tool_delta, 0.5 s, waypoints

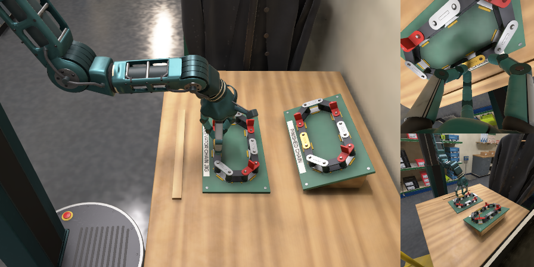R 50 682 680, 0 100 2, -87 1 -50, 30, tips 0 -8 153, 46 27 153, -7 4 153. Base. Camera 752, 0 70 71, 100 -1 0

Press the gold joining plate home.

R507505500499501500480t500503500i493495500m504498499
